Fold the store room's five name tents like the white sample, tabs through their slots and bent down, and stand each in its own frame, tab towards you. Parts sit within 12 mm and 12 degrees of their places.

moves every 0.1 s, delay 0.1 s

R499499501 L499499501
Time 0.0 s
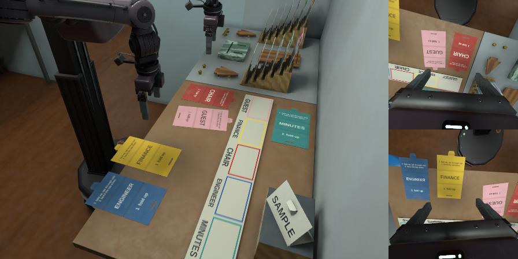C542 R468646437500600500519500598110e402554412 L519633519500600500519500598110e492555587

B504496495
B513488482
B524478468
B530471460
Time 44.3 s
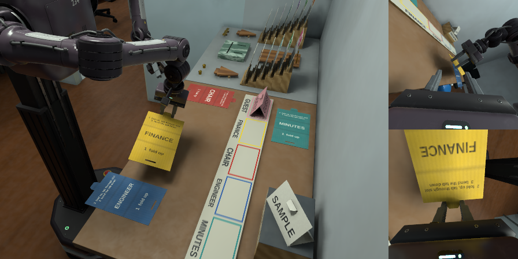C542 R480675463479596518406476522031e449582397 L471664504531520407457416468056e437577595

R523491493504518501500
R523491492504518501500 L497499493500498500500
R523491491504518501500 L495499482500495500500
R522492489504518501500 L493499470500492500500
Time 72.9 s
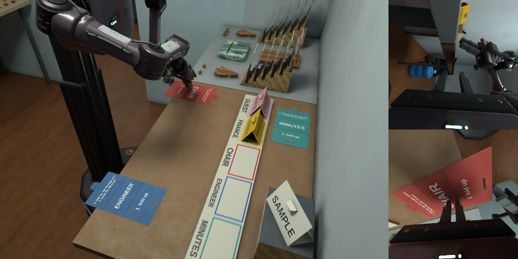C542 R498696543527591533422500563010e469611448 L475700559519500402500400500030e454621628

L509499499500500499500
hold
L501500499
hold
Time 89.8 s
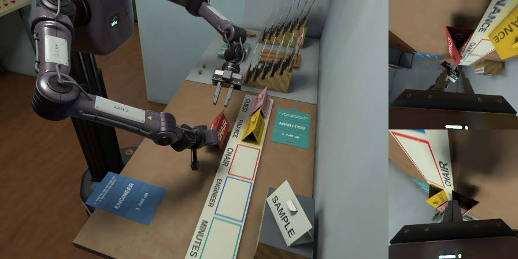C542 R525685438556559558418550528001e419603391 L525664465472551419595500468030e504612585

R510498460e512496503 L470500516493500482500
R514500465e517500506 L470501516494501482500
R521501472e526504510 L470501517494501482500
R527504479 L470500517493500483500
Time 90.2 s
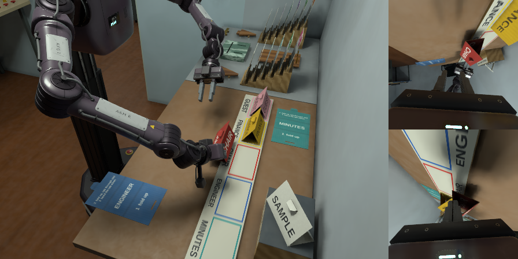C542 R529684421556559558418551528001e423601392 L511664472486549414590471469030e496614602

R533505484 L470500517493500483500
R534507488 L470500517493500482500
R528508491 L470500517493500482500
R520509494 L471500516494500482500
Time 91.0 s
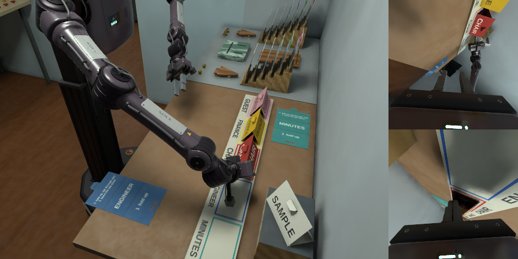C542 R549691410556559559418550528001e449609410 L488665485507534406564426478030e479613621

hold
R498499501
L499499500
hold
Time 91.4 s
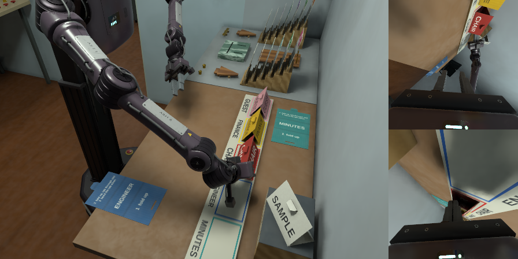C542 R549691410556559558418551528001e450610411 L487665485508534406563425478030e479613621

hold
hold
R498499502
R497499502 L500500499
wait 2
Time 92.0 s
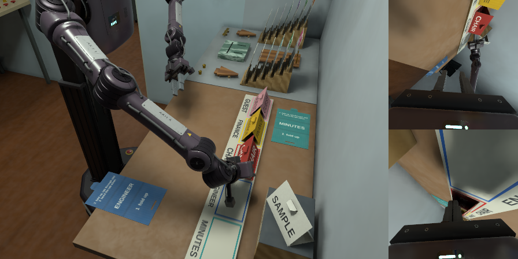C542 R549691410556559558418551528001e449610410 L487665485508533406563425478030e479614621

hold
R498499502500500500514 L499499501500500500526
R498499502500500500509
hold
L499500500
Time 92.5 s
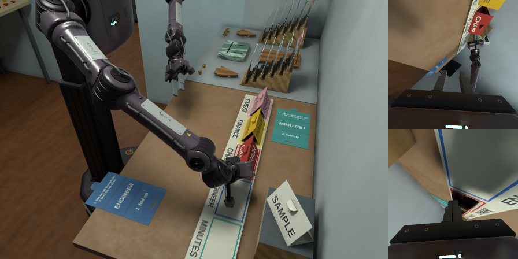C542 R549691410556559558418551528001e449610410 L487665485508534406563425478031e479614621

hold
R499498501
R497496498498501500500 L498499502500500498500
R492491494494504502500 L498499504501499496500
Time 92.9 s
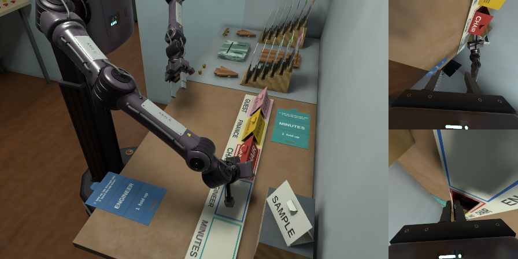C542 R549691410556559558418550528010e449610410 L487665485508534406563425478056e479614621

R487486489490507503500 L498499505503498493500
R484484486487508504500 L498499506504497490500
R477482491487504504500 L498499507503497488500
R468481502489495503500 L499500508504497488500
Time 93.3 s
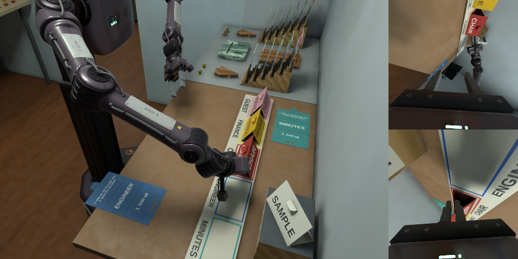C542 R545687406558568544419551528010e438602398 L487664487514536408555420477056e478613622

R461481508491489503500 L499499508504497488500
R457482509492486503500 L499500508504497488500
R454486506492485503500e476478489 L499499508503496488500
R453491503492486503500e476482491 L498499508503496489500
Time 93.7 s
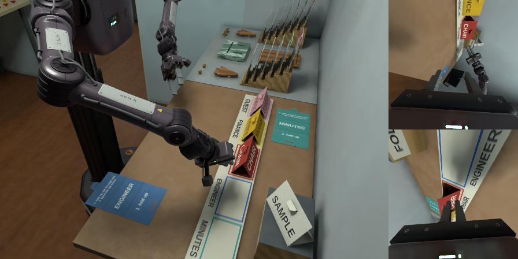C542 R528679408550577539414550510010e425591390 L487665490524538411541412474056e475613624

R452494500492486503500e475486493 L498499508504497489500
R451496498493485503500e475488495 L499499507504497488500
R451497497492485503500 L499500507504497488500e498507497
R450498497492486503500 L499499508504497488500
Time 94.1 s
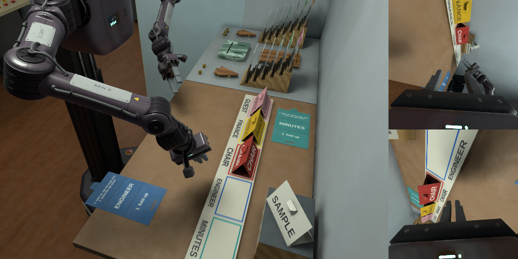C542 R507676407538584539413547485010e412584386 L486664493536537414526408471056e473615624

R450498497492486503500 L499499508503496488500
R451498497492486502500 L498500508503496488500
R451498497492486503500 L498499508504497488500
R450498497492486503500 L499499508504497488500
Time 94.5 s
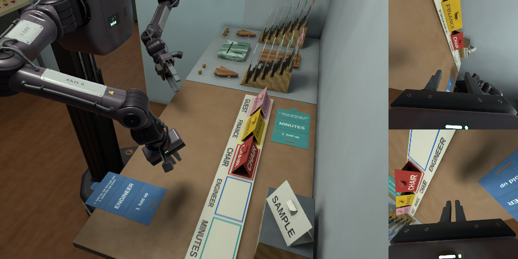C542 R486675406528590534417540462010e397582386 L486664496546534418510406466056e471619623

R451498497492486503500 L499499508503496489500
R451497497492486503500 L499500508504496489500
R451497497492486503500 L499499508504497488500
R451498497492486503500 L499499508504497488500
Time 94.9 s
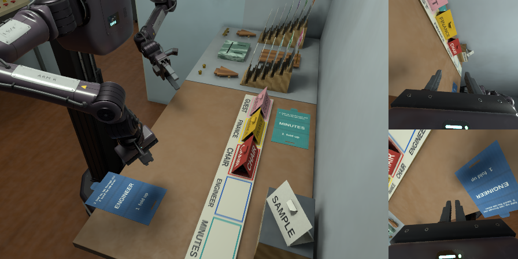C542 R464674404517595527426531440010e382582388 L486664499556530423496408461056e467623622

R451498497492486503500 L499499508503497488500
R451497497491486503500e465505517 L499499508503497488500
R451497497491486503500e464503519 L499500507503497490500
R452498498492487502500e466492520 L499499506502497492500
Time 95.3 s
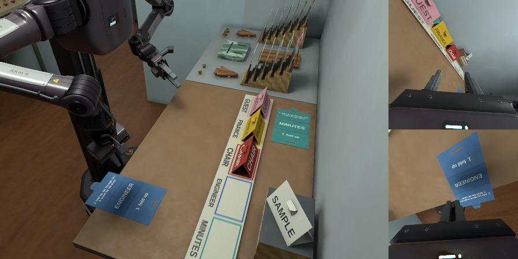C542 R442673402509598517440519422010e366584394 L486664502564523427481413455056e464627620

R454501498492487503500e471482520 L499500504502498495500e497504499
R458505497492486503500e478480518 Le501502498
R469510498492488503500e486485512
R484515499494491502500e497495503 L500499501
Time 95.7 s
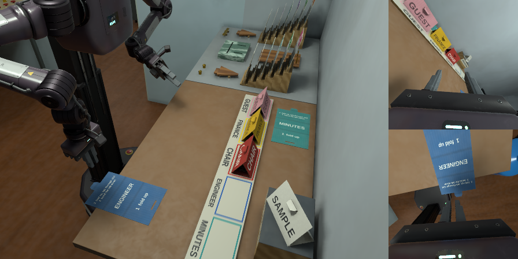C542 R422674401503600506457507410010e353578404 L485664504568520429475416452056e463629619

R494514500497494501500e504499497
R499507500e502499498
R500501501499500500500
hold
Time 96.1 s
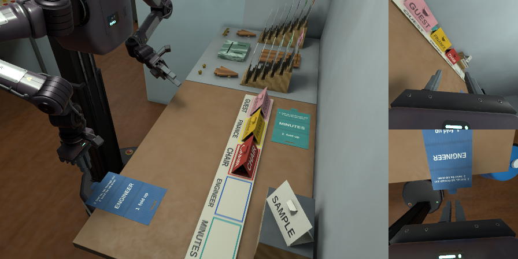C542 R418679400500600501466501406010e352576404 L486664504568520430475416452056e463629619

hold
hold
L500500501
R501500501 L500500502
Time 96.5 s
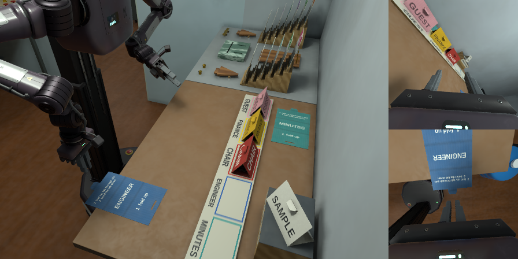C542 R418679400500600500466500406010e352576404 L485664504568520429475416452056e463629619

L500500502
R501499501
hold
hold
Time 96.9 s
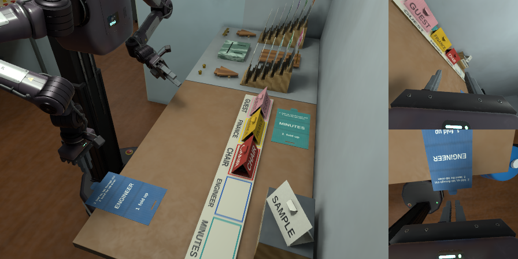C542 R418679400500600500466500406010e353577403 L486664504568520429475416452056e463629619

R499508501500500500539
R499518502
R499525502
R500527502
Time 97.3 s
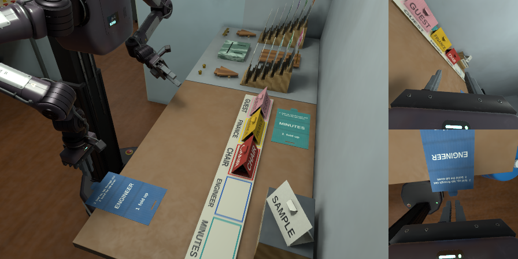C542 R418685400500600500466500406010e355577402 L486664504568520430475416452056e463629619

R499526502
R499523501
R499518502
R499515502
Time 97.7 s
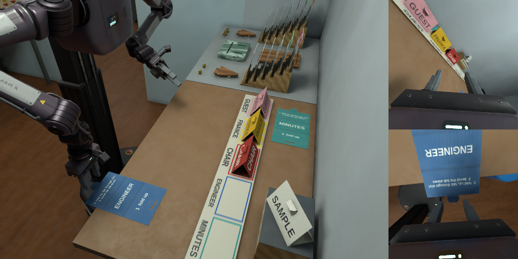C542 R418696401500600500466500406049e361578397 L486664504568520429475416452056e463629619

R500511501
R500508500
R504504499
R508501498
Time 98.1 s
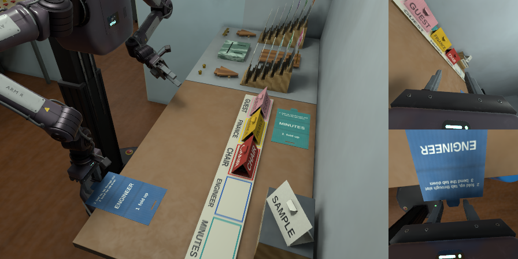C542 R419701400500600500466500406049e365579395 L486664504568520429475416452056e463629619

hold
hold
R500499501
hold
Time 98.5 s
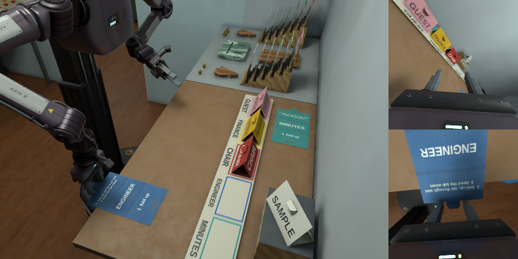C542 R421702400500600500466500406049e367580394 L486664504568520430475416452056e463629619

R500499501500500500460
R500499501500500500460
R500499501500500500460
hold
R499499501499500500461
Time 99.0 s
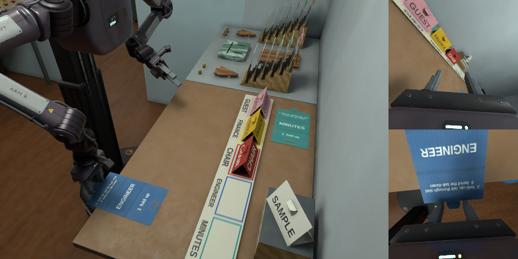C542 R421702400500600500466500406039e367580394 L486664504568520430475416452056e463629619

hold
R499499501500500499500
R500496501498500494500e484497508
R501491503496501490500e474496514
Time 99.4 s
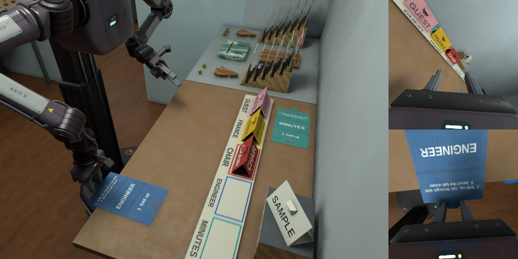C542 R421701400501600500466500406031e367580394 L486664504568520429475416452056e463629619

R505486511497504494500
R510484519498509499500
R517482526499513502500
R520482531499516504500
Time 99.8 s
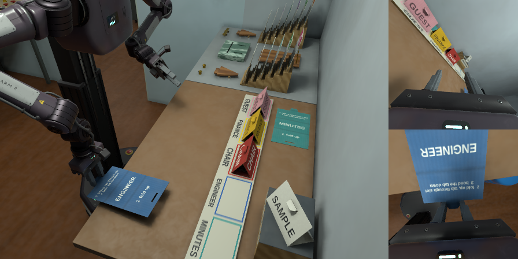C542 R423696404509600495459499409031e361579398 L485664504568520429475416452056e463629619

R521483533499517505500
R522484533499517505500
R523485533499517504500
R524487533500517504500
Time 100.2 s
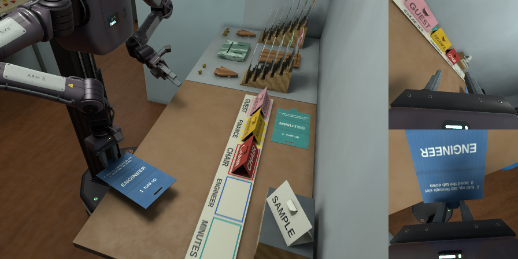C542 R433689418501600493438495422031e376583390 L486664504568520430475416452056e463629619

R526489533500518504500e571506492
R528490533500518505500e572504497
R529491532500518505500e568501504
R528492533501518504500e564492511
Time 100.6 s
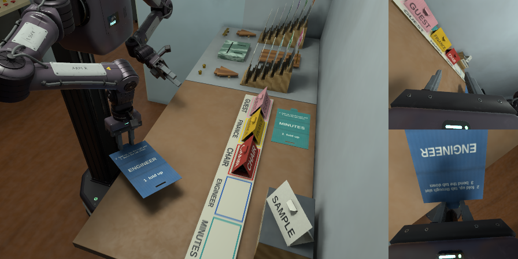C542 R445684432493600493420490440031e406586386 L486664504568520430475416452056e463629619

R530491531501518504500e559486515
R530491530502518504500e552484518
R530492529502518503500e541488518
R532492527502517503500e536490520
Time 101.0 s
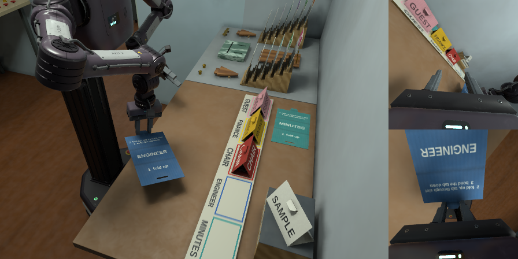C542 R458680445485599498408485464031e432581392 L486664504568520430475416452056e463629619

R532492526502517503500e532490519
R532491524502518503500e526496518
R532492523503518503500e521501516
R532493522504517503500e520497517
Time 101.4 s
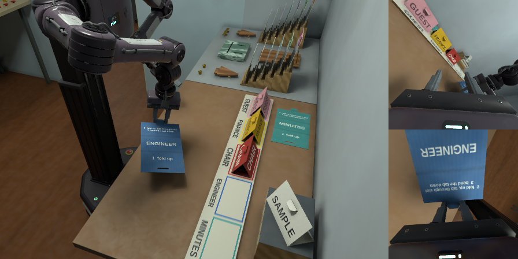C542 R473677457480598505402481490031e446578400 L486664504568520430475416452056e463629619

R532492521503517502500e519493517
R532491520503518502500e516497515
R532492519503518502500
R532492517503517502500
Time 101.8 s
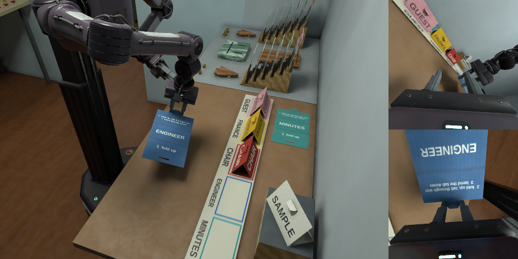C542 R488674466479596516404476515031e454576408 L486664504568520430475416452056e463629619

R531492515504517501500
R531492514504518501500
R530492513504518501500
R530492512504518501500
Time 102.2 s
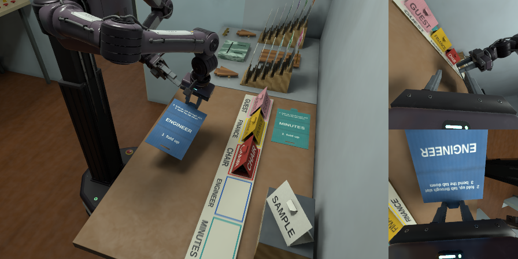C542 R502670473482595527412472539031e459579413 L486664504568520429475416452056e463629619

R529492511504518501500
R528492510504518500500
R527492509504518500500
R526493508504518500500
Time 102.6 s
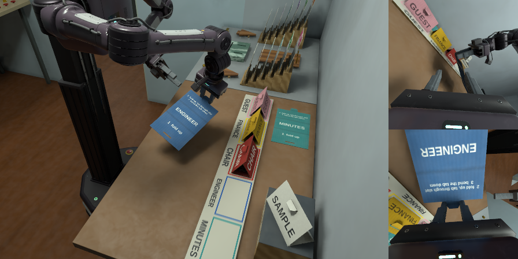C542 R518666479490592537429467562031e462582417 L486664504568520429475416452056e463629619

R526492508504517500500
R525492507504517499500 L499500499
R523492506504518499500 L498503493
R522492505504519499500 L497507485
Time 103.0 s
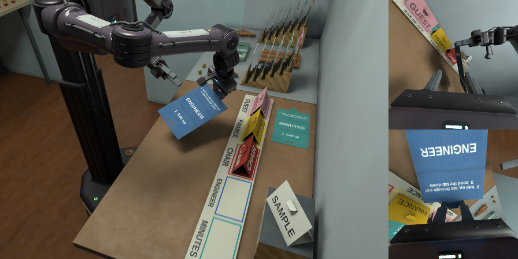C542 R528664482499590543445463575031e463585418 L486664504568520429475416452056e463629619

R521492504504518499500 L496511478
R519493503504517498500 L496514474
R515494502503514498500 L496514475
R509495502502510499500 L496511478
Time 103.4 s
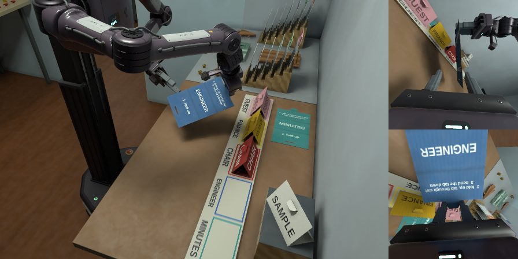C542 R538661484514587547467459585031e463588418 L485669495568520429475416452056e461637611

R504496502501506499500 L497509483
L497507488
L498503493
hold
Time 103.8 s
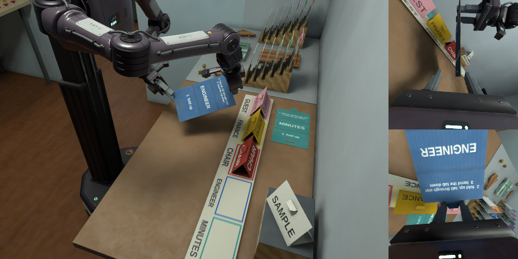C542 R541659484519586547476458587031e462589417 L484673487568520430475416452056e459643604

hold
hold
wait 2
R498499499 L498500500
hold
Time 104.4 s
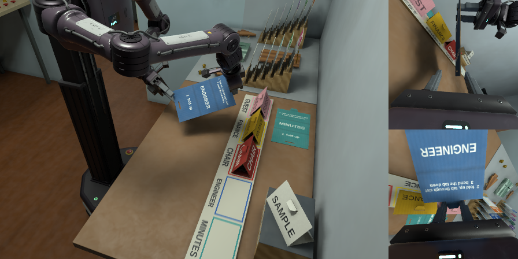C542 R541660484519586547475458587031e462589417 L484673487568520429475416452056e459643604

hold
R498500500
hold
L499499500500500499460
L499499500500500499460
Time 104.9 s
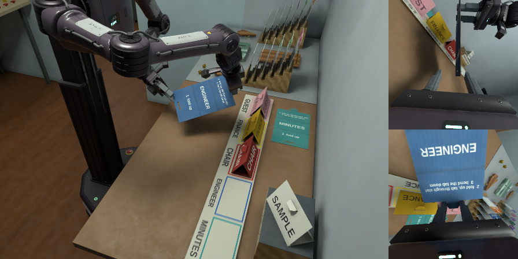C542 R541660484519586547475458587031e462589417 L484673487568520429475416452056e459643604

L499500500500500500460
hold
L499499500500500500460
L499499500500500500465
hold
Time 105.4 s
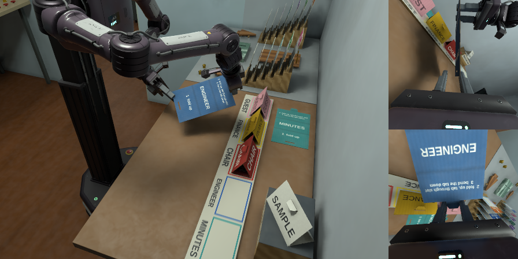C542 R540660484519586547475458587031e462589417 L484673487568520429475416452021e459643604

hold
hold
hold
hold
